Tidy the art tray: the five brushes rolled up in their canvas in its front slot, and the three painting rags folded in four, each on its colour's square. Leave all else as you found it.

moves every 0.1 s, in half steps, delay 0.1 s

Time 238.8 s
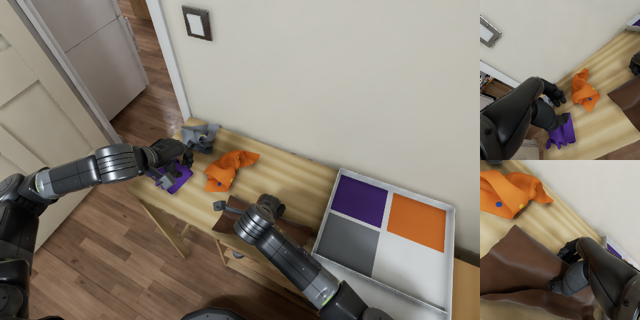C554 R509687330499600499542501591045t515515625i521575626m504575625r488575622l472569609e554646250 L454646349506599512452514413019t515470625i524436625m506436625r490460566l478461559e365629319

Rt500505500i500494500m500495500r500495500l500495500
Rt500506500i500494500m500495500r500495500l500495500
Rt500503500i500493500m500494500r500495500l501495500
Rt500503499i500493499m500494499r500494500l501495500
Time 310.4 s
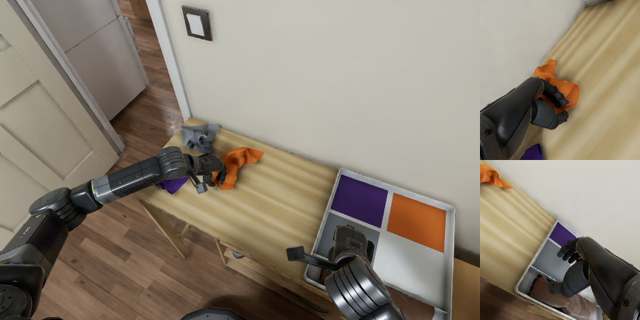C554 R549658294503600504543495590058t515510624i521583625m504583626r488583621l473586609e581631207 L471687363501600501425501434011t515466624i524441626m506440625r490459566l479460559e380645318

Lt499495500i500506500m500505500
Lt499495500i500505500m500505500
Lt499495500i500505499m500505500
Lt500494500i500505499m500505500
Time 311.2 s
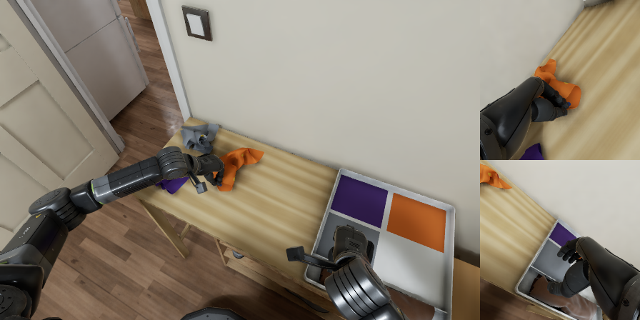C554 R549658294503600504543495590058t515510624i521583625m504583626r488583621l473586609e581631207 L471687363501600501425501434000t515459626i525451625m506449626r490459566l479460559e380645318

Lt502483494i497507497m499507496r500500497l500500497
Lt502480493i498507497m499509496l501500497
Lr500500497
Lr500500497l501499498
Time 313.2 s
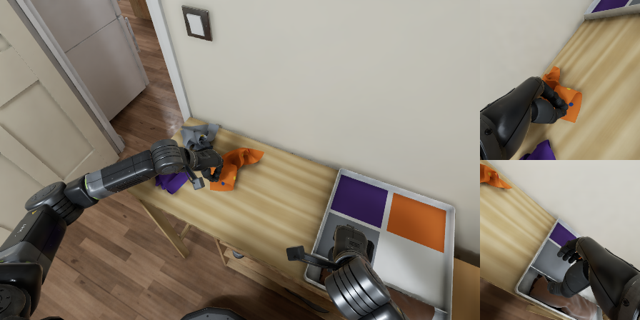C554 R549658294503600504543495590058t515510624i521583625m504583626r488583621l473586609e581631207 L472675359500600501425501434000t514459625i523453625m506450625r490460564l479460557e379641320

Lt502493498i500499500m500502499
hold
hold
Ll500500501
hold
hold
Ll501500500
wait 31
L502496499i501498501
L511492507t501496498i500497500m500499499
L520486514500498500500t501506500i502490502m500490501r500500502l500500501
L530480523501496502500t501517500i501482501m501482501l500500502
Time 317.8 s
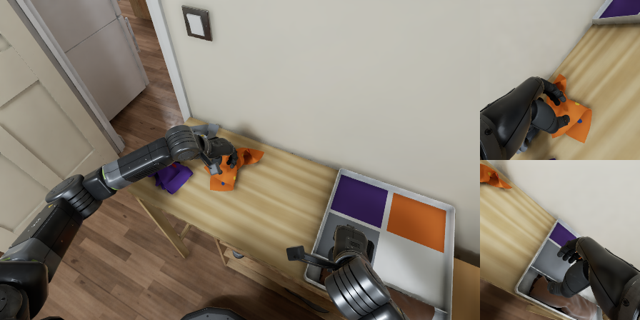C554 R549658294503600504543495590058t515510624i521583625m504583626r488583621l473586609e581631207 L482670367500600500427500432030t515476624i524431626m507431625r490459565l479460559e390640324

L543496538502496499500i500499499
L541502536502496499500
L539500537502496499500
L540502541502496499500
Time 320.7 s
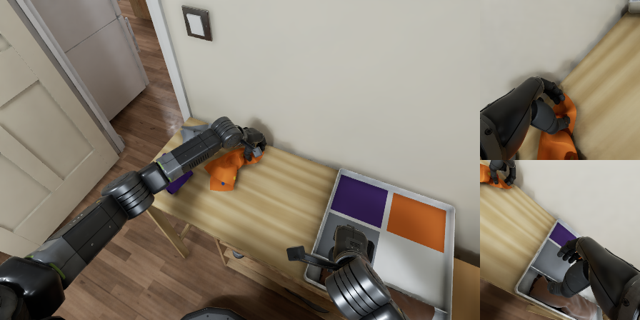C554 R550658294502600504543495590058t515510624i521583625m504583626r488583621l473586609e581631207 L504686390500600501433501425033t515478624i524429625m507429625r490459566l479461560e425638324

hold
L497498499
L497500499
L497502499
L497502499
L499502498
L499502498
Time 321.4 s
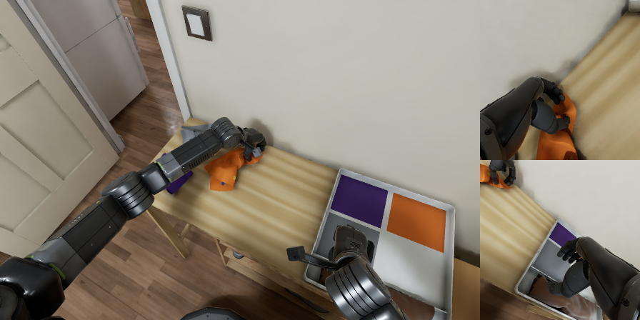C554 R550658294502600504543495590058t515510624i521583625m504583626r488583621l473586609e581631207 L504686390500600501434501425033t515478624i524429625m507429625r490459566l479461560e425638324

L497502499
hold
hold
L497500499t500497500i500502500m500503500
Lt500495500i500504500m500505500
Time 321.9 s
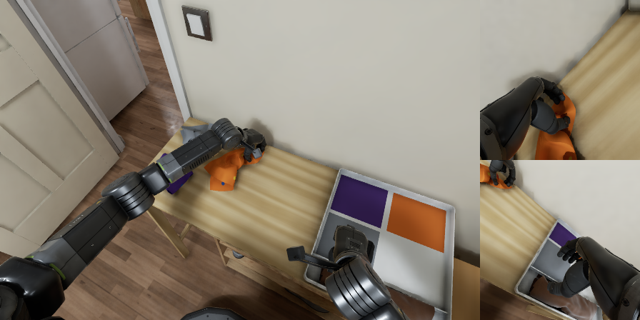C554 R550658294502600504543495590058t515510624i521583625m504583626r488583621l473586609e581631207 L504687390500600501433501425033t515477624i524429625m507429625r490459566l479461560e425638324

L497502499t500495500m500505500
Lt500495500i500504500m500505500
Lt500495500i500504500m500505500
Li500504500m500505500
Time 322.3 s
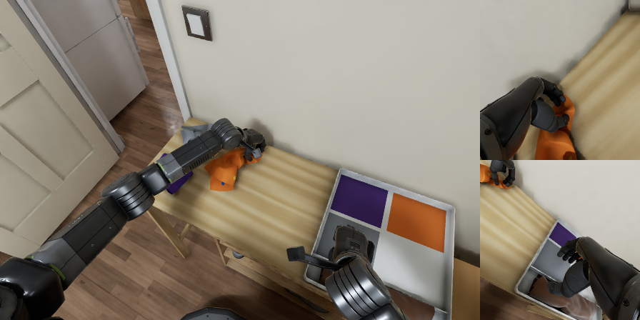C554 R550658294502600504543495590058t515510624i521583625m504583626r488583621l473586609e581631207 L504687390500600501434501425023t515473624i524434625m507435625r490459566l479461560e425638324

Lt500495500i500504500m500505500
Lt500495500i500504500m500505500
Lt500495500i500504500m500505500
Lt500494500i500504500m500506500
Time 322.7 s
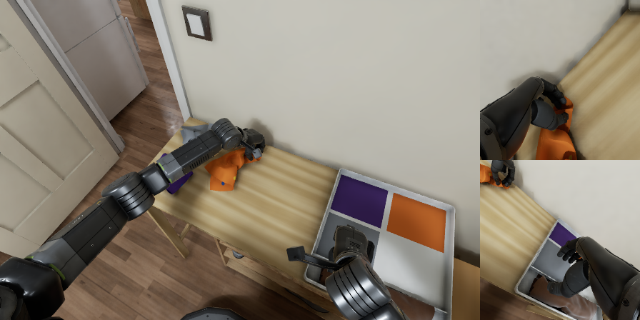C554 R550658294502600504543495590058t515510624i521583625m504583626r488583621l473586609e581631207 L504687390500600501434501425014t515469625i524439625m507441626r490459566l479461560e425638324

Lt500494499i500504500m500506499
Lt500493499i500505500m500506499
Lt500493499i500505500m500506499
Lt500498499i500505500m500504499
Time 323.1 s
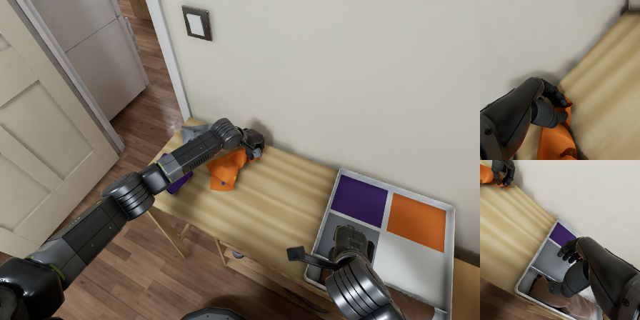C554 R550658294502600504543495590058t515510624i521583625m504583626r488583621l473586609e581631207 L504687390500600501434501425007t515466625i524444625m507445626r490459566l479461560e425638324

L497502499i500505500m499501499
L497502499i500505500
Li500506499
Lt500495499i499502499m500503499
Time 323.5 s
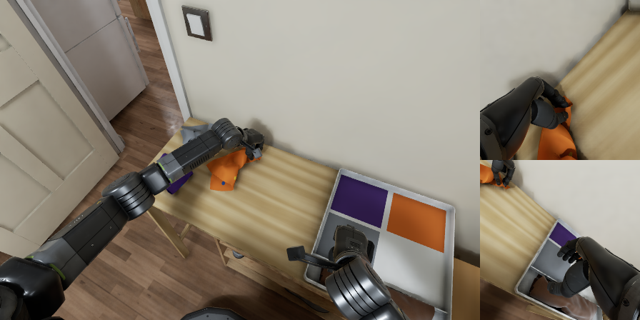C554 R550658294502600504543495590058t515510624i521583625m504583626r488583621l473586609e581631207 L504687390500600501433501425004t515467625i524449626m506445626r490459566l479461560e426638324

Lt501489497i498503498m500505498r500500498l500499498
Lt502484495i498504498m500508497r500500497l501500497
Lt502483495i499504498l501499497
Li499504498m499508497r500500497l501499497
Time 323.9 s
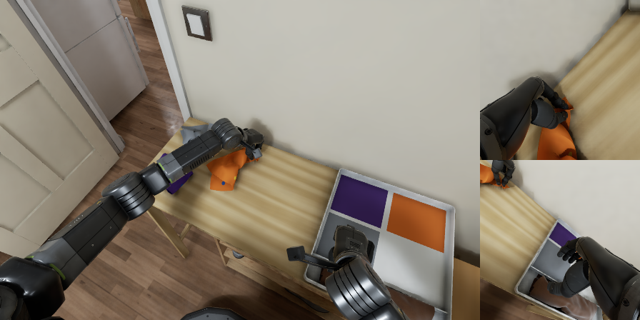C554 R550658294502600504543495590058t515510624i521583625m504583626r488583621l473586609e581631207 L504687390500600501434501425001t514466625i523453625m507447625r490459564l479461558e425638324

L497498499t502482494r500500497
L497492497i498505498m499508496l500500498
L498484494r500500497l500500498
L500476494l500500498
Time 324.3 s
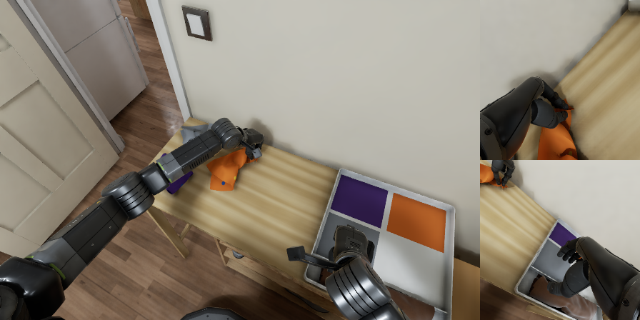C554 R550658294502600504543495590058t515510624i521583625m504583626r488583621l473586609e581631207 L504686390500600501434501425000t514465625i523453625m506448625r490459561l479460555e425638324

L500468494r500499497l500499498
L501466491l500499498
L501468491r500499498
L501468491l500499499
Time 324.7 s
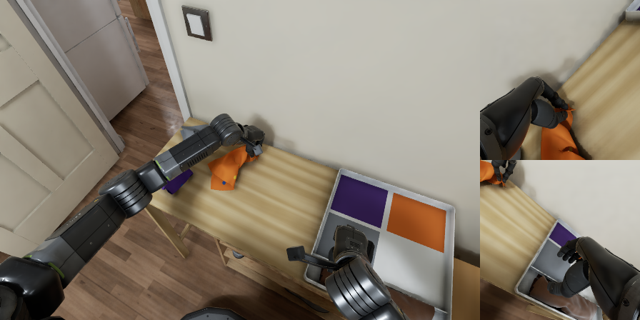C554 R550658294502600504543495590058t515510624i521583625m504583626r488583621l473586609e581631207 L505681388500600501434501425000t514465624i523452625m506448625r490459558l478459552e424637325

L501468491r499499499l500499499
L502472493
L502476493r499499499
L500480494r500499499
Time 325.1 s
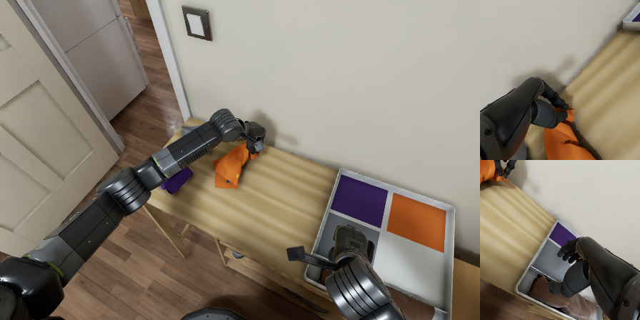C554 R550658294502600504543495590058t515510624i521583625m504583626r488583621l473586609e581631207 L505675387500600501434501425000t514465624i523452625m506448625r490458556l478458551e423635326

L498484494
hold
hold
hold
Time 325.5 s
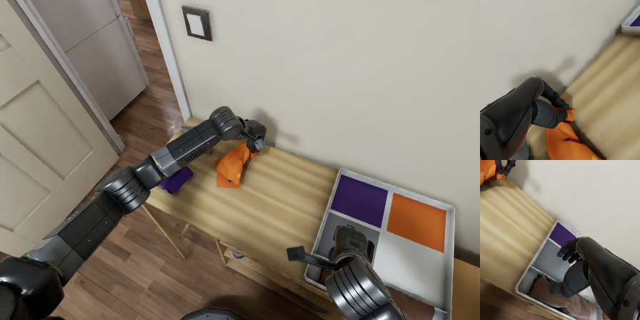C554 R550658294502600504543495590058t515510624i521583625m504583626r488583621l473586609e581631207 L506672386500600501434501425000t514465624i523452625m506448625r490457556l478458551e423635326

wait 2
L497496499
R497498499502496499500 L497488497
R498496501504492499500 L495474491502500499500
R496494501506488500500 L493460486503500497500
R497494503509482501500e506486475 L491446480503500497500
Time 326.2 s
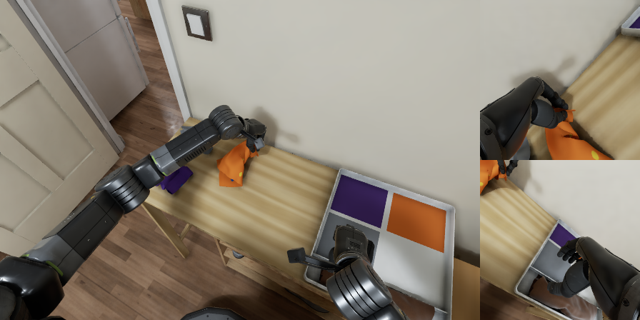C554 R550658294503600506541494591058t515510624i521583625m504583626r488583621l473586609e582631206 L505670385500600501433501425000t514465624i523452625m506449625r490457556l478458551e422634326

R497494503511478500500 L489438476503500497500
R498494505511478500500 L493434475505500496500
R498494505511478500500 L494436477505500496500
R499494504511478500500 L492436477502500495500e486480509
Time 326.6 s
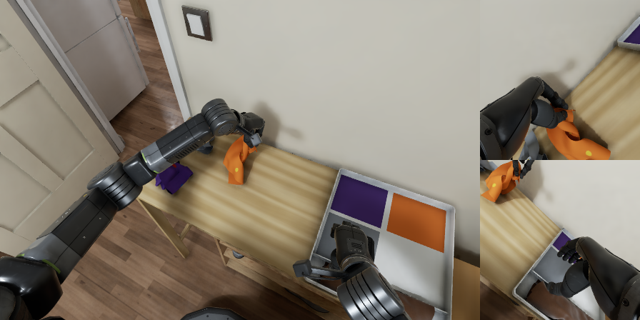C554 R549657296501599513527487596058t515510624i521583625m504583626r488583621l473586609e583628200 L504658381503600505434506425000t514465624i523452625m506449625r490457556l478458551e418633328

R498494505511478500500 L491436476502500495500e486478509
R498492505511478500500 L494432470505500496500
R498492505511478500500 L499436467507500495500
R498494505509478501500 L500438464506500494500
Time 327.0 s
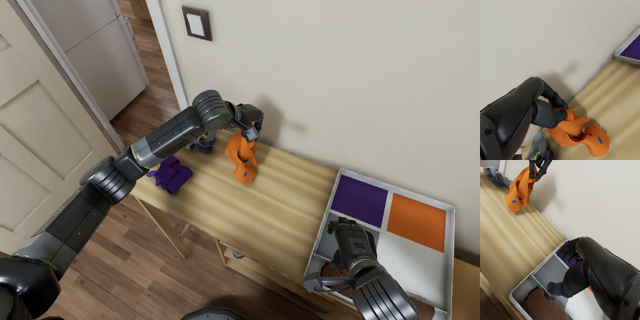C554 R549656297498598520510480597058t515510624i521583625m504583626r488583621l473586609e583626194 L503644375506599508434510426000t514465624i523452625m506449625r490457556l478458551e415629330

R498496505509478501500 L502440463506502494500
R500496506511480500500 L502442463506502494500
R498494505511480500500 L500442464506500494500
R498494505510478498500 L498438465506500494500
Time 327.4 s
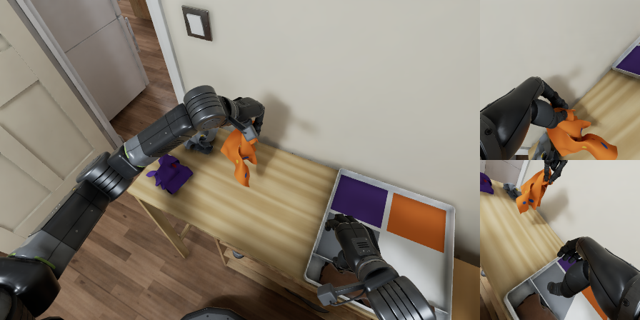C554 R549655299494596527494473596058t515510624i521583625m504583626r488583621l473586609e583624191 L504631368511598513434517427000t514465624i523452625m506449625r490457556l478458551e414626331

R498494505510478498500 L498438465506500494500
R496494508511478500500 L502440463506500494500
R496494506509478501500 L507442466508500493500
R498494505509478501500 L512442468508500493500
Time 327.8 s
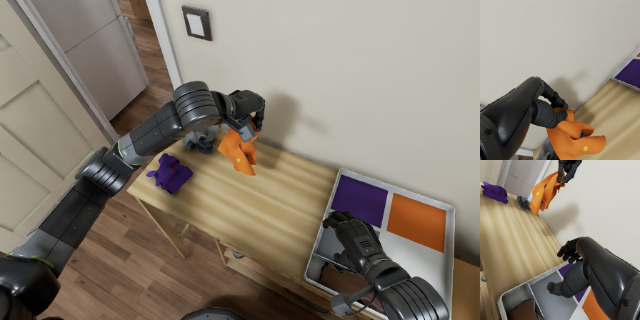C554 R549654301489594533479466592058t515510624i521583625m504583626r488583621l473586609e583623189 L505618360516597518436525428000t514465624i523452625m506449625r490457556l478458551e416622331

R498494505511480500500 L513444472506500494500e518468504
R498494505511480500500 L515446476506500494500
R498494505508484499500 L510454480507500495500
R497494503504488501500 L505466485505500496500
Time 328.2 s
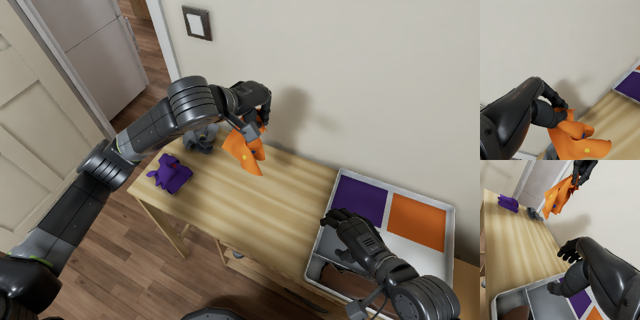C554 R549653302483591537465459584058t515510624i521583625m504583626r488583621l473586609e583623189 L509607355521595524437532429000t514465624i523452625m506449625r490457556l478458551e420616332

R496496501502492499500 L502478489
L498488494
hold
hold
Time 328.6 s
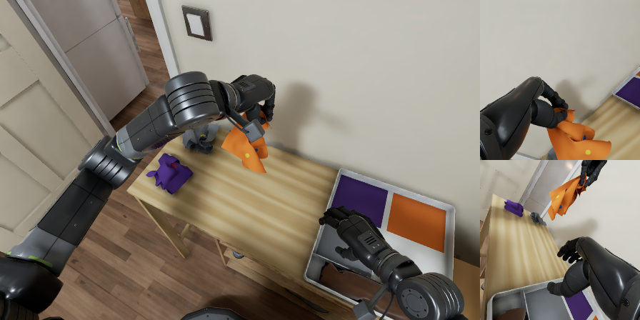C554 R549653303481591538460458581058t515510624i521583625m504583626r488583621l473586609e583624190 L510602352523594526438534430000t514465624i523452625m506449625r490457556l478458551e422614332

hold
hold
hold
hold
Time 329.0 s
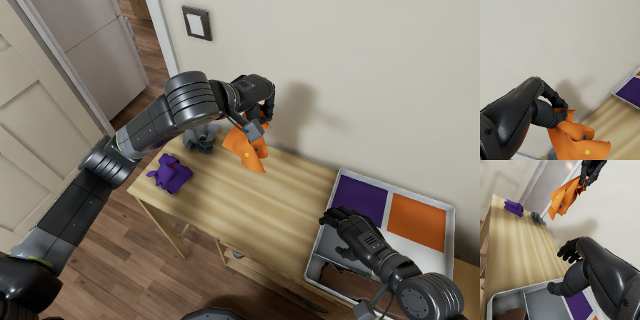C554 R549653303481591538460458581058t515510624i521583625m504583626r488583621l473586609e583624190 L510602353523594526438534430000t514465624i523452625m506449625r490457556l478458551e422614332

hold
hold
hold
hold
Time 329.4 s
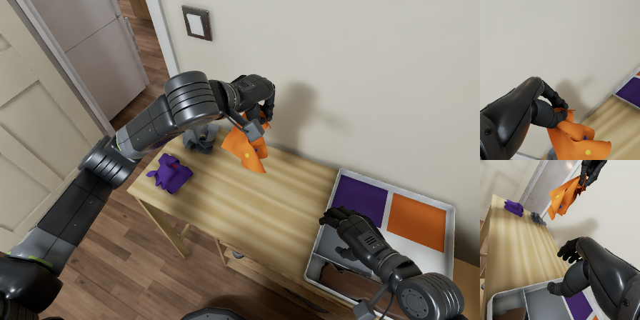C554 R549653303481591538460458581058t515510624i521583625m504583626r488583621l473586609e583624190 L510602353523594526437534430000t514465624i523452625m506449625r490457556l478458551e422614332

hold
hold
hold
hold
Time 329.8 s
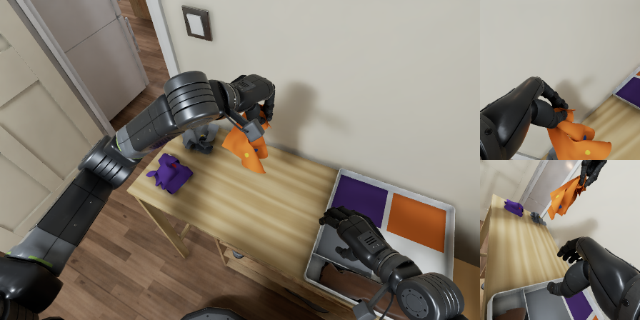C554 R549653303481591538460458581058t515510624i521583625m504583626r488583621l473586609e583624190 L510602353522594526438534430000t514465624i523452625m506449625r490457556l478458551e422614332

hold
hold
hold
hold
hold
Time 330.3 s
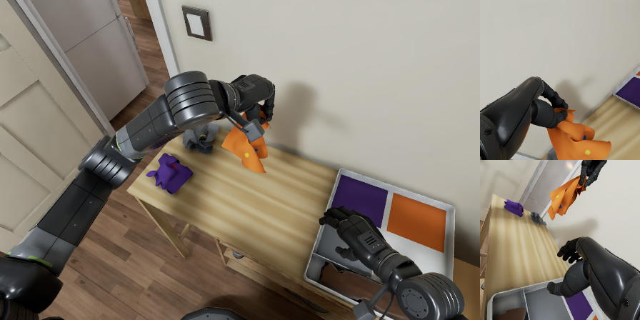C554 R549653303481591538460458581058t515510624i521583625m504583626r488583621l473586609e583624190 L510602353523594526438534430000t514464624i523452625m506449625r490457556l478458551e422614332

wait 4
Ri500501500
Rt500495501i500507501m501503500r500494499l500498500
Rt500487500i501512501m501511500r500474488l502482499
Rt500481499i502518499m502518500r502458465l505460485
Rt500483498i502516498m502519500r502466451l507456461
Rt500489498l505473456
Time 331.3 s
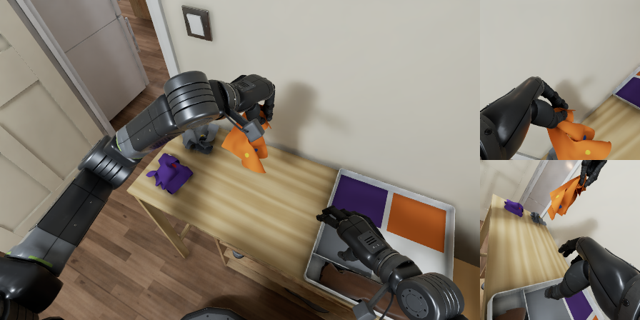C554 R549653303481591538460458581088t515495625i523599626m505597626r489547598l476555602e583624190 L510602353523594526437534430000t514465624i523452625m506449625r490457556l478458551e422614332

Rm501506499l501493467
Rl500500488
Rr501500498l500501496
Rr501500498l500501497
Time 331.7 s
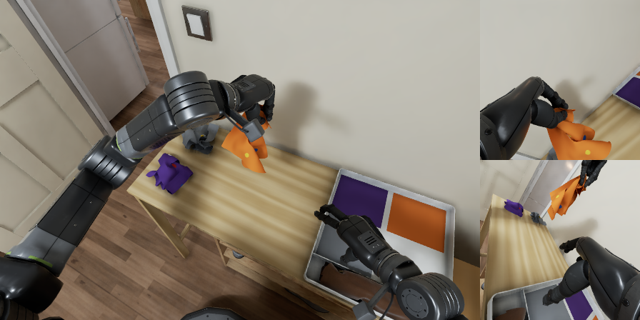C554 R549653303481591538460458581096t515488623i524606624m506606625r490540569l479538562e583624190 L510602353523594526437534430000t514464624i523452625m506449625r490457556l478458551e422614332

Rr500500498
Rr500500498
Rr500500498
Rt500507501i500498500m500498500
R495498504498500507500t500512501i500493501m500492500 L497498497
R491498512495502515500t500516501i500488501m500487500 L496498495
R487496517490502520500t500514500i500486500m500487500 L493498492
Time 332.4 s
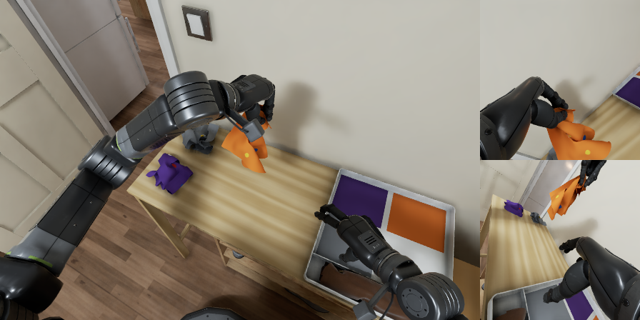C554 R548653303479590538461457581094t515494624i523603625m506604625r490540566l479539559e583625191 L510602352523594526438534430000t514465624i523452625m506449625r490457556l478458551e422614332

R484494525489502527500t500511500i500488500m500488500 L492498490
R484494527487504530500i500489500m500489500 L493498492
R485496529487504530500t500506500i500498500m500498500 L493498492
R484496527487504530500t500502500i500499500m500499500 L493498492
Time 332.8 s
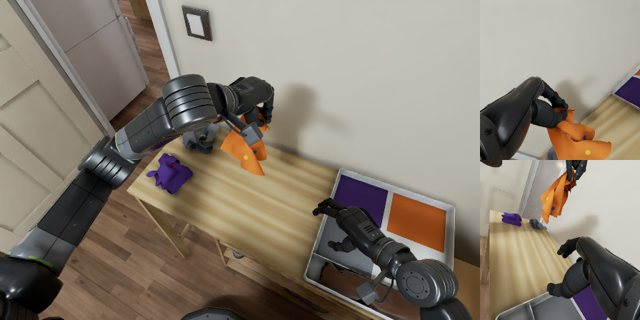C554 R545652308463588531471458586063t515509624i523587625m506587625r490540566l479539559e582629197 L509602351522594526438534430000t514465624i523452625m506449625r490457556l478458551e422614332

R484496527487504530500i500499500m500499500 L492498490
R486496526487504530500t500505500i500495500m500495500r500501499 L492498490
R484496527487502530500t500499500i500497500m500497500 L493498492
R482498526487502530500m500498500 L493498492
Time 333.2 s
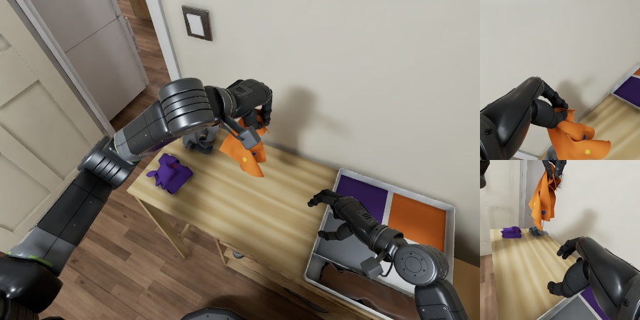C554 R542652314444580523483461591057t515512624i523584625m506585625r490540566l479539559e581633205 L508602349523594526438534430000t514464624i523452625m506449625r490457556l478458551e421614332

R482498528487504530500 L491498493
R484498527487504530500r500500501e490512531 L492498490
R484498527487504530500 L492498490
R482498528487504530500 L492498490
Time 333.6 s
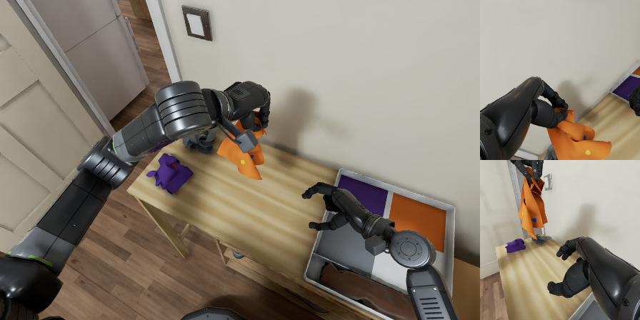C554 R538651320427567517493468594057t515511624i523582625m506583625r490541566l479539559e578637212 L507602348523594526438534430000t514464624i523452625m506449625r490457556l478458551e421615332

R482498528487504530500 L493498492
R482498528487504530500 L493498492
R484500525487504530500 L492498490
R484500525487504530500 L492496490
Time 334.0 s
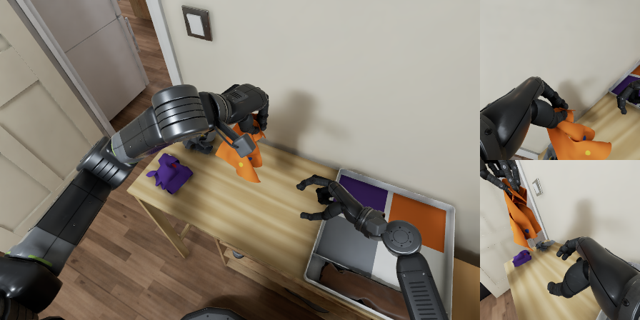C554 R534651326414550514502477597057t515510624i523582625m506583625r490541566l479539559e575640219 L506602346523594526438534430000t514464624i523452625m506449625r490457556l478458551e420615332

R482498526486504531500 L491496488
R482498526487504530500 L491496488
R482500526487504530500 L492498490
R483500523487502530500 L493498492
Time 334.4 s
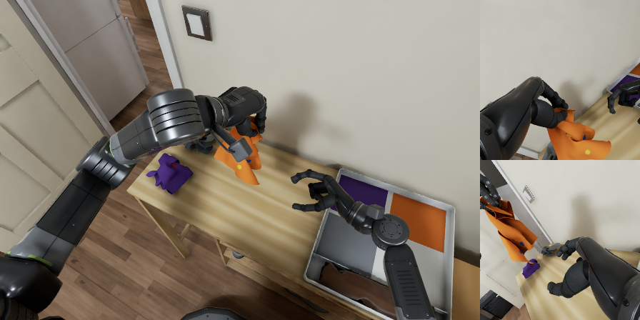C554 R530650331405530512509488599057t515510624i523582625m506583625r490541566l479539559e571644224 L505602344523594526438534430000t514464624i523452625m506449625r490457556l478458551e420615332

R484498521491502527500 L493498492
R485498516492502520500
R489498510492502513500 L496498495
R493498505496502508500
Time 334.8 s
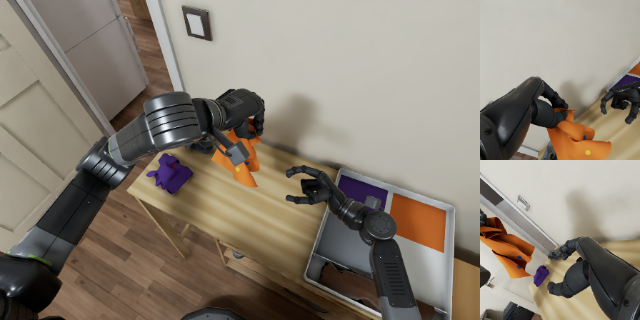C554 R527650336401512512511498599057t515510624i523582625m506583625r490541566l479539559e567648229 L504602342523594526438534430000t514465624i523452625m506449625r490457556l478458551e420615332

R496498501
hold
hold
hold
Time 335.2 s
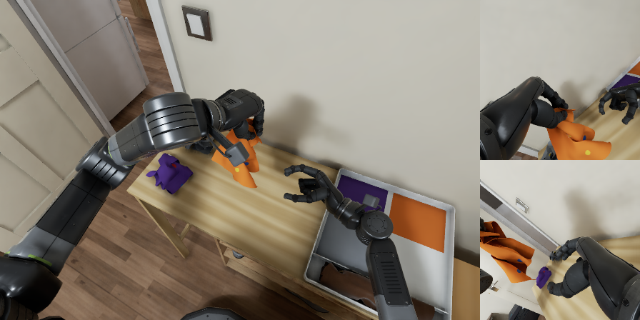C554 R526650337401508512512500599057t515510624i523582625m506583625r490541566l479539559e566649229 L504602342523594526438534430000t514465624i523452625m506449625r490457556l478458551e420615332

hold
hold
hold
hold
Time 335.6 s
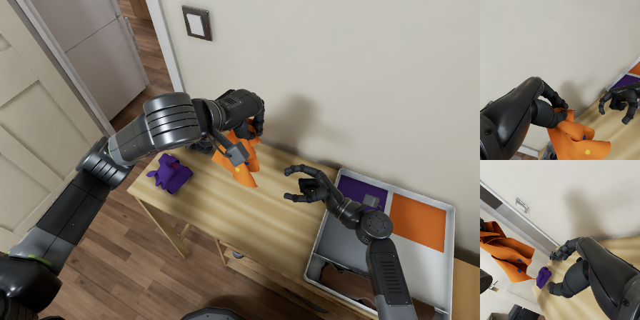C554 R526650337401509512512500599057t515510624i523582625m506583625r490541566l479539559e566649229 L504602342523594526438534430000t514464624i523452625m506449625r490457556l478458551e420615332

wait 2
R490494497500496500500t500506500i500494500m500495500
R482488498500490500500t500512500i500489500m500489500e503488514
R473484497500486500500t500512500i500488500m500488500
R467482497499484498500t500501500i500499500m500499500
R464480494499482498500t500505499i500498499m500498499r500500499l500500499
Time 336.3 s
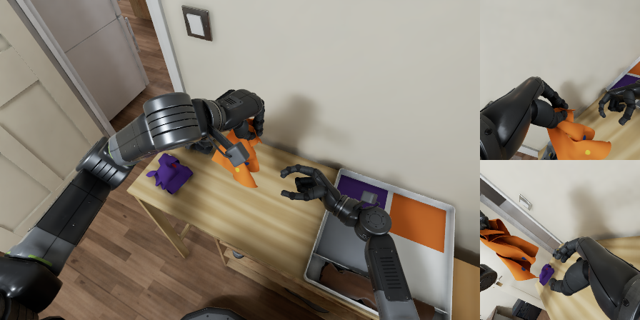C554 R523648337401508506506500600038t515520624i523573625m506574625r490541566l479539559e566647232 L504602342523594526438534430000t514464624i523452625m506449625r490457556l478458551e420615332

R466480493500482500500t500502500i500497500m500497500l501500500
R462486495500488500500i500496500
R458492496500492500500t500499501i500500501m500500501l500500501
R458496496t500505500i500499500m500498500l500500499
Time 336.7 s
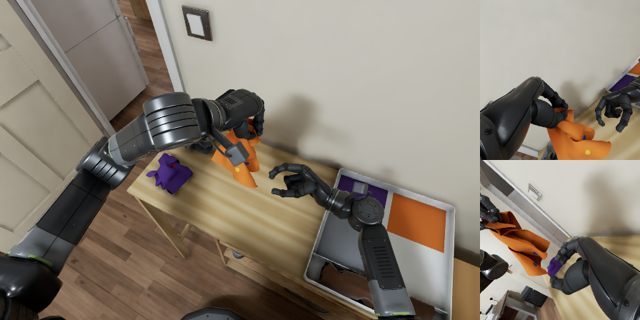C554 R516645335401509494494500600032t515523624i523570625m506570625r490541566l479539559e565646236 L504602342523594526438534430000t514464624i523452625m506449625r490457556l478458551e420615332

R460500495t500501500m500499500r500500501l500500501
R462502495t500504499i500497499m500497499r499500500l501500500
R467502497t499500500i500499500m500499500l500500501
R476500498
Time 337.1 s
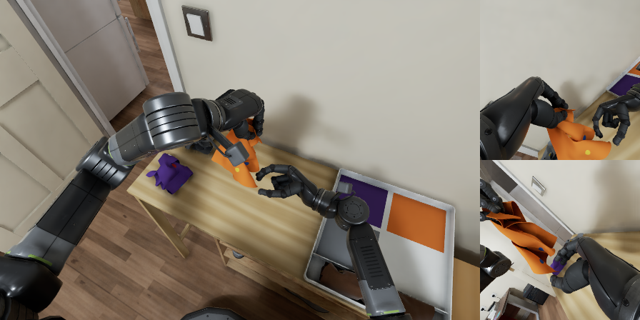C554 R507645334401509493493500600029t515525624i523569625m506569625r490540566l479539560e563647236 L504602342523594526438534430000t514465624i523452625m506449625r490457556l478458551e420615332

R482500498
Rt500499500
hold
hold
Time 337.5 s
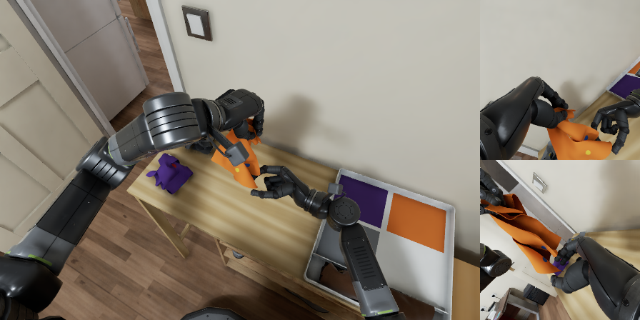C554 R503645334401509493493500600028t515525624i523568625m506569625r490540566l479539560e563648237 L504602342523594526438534430000t514464624i523452625m506449625r490457556l478458551e420615332

hold
hold
hold
hold
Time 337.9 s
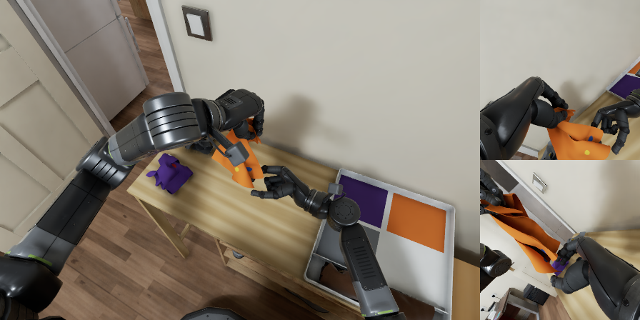C554 R504645334401509493493500600029t515524624i523568625m506569625r490540566l479539560e563648237 L504602342523594526438534430000t514464624i523452625m506449625r490457556l478458551e420615332

hold
hold
hold
hold
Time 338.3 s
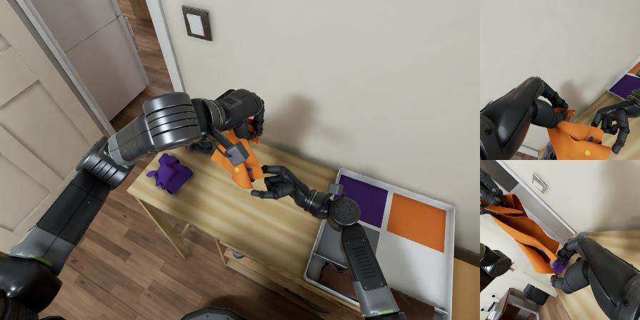C554 R504645334401509493493500600029t515524624i523568625m506569625r490540566l479539560e563648237 L504602342523594526438534430000t514464624i523452625m506449625r490457556l478458551e420615332

hold
hold
hold
hold
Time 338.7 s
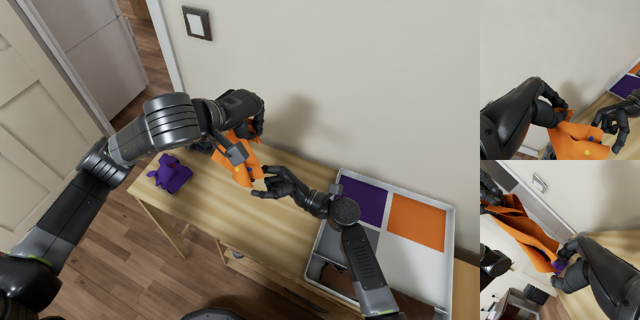C554 R504645334401509493493500600029t515524624i523568625m506569625r490540566l479539560e563648237 L504602342523594526438534430000t514464624i523452625m506449625r490457556l478458551e420615332

hold
R497498497
hold
hold
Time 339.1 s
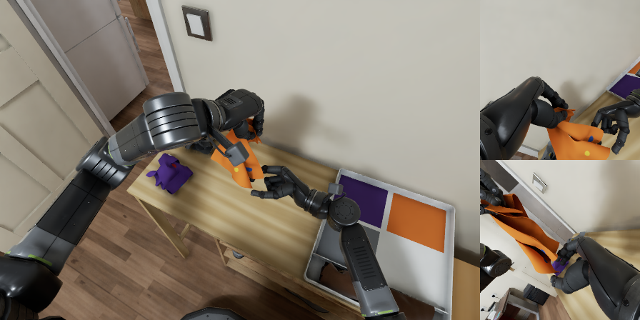C554 R503645334401509493493500600029t515524624i523568625m506569625r490540566l479539560e563648236 L504602342523594526438534430000t514465624i523452625m506449625r490457556l478458551e420615332

hold
hold
hold
hold
hold
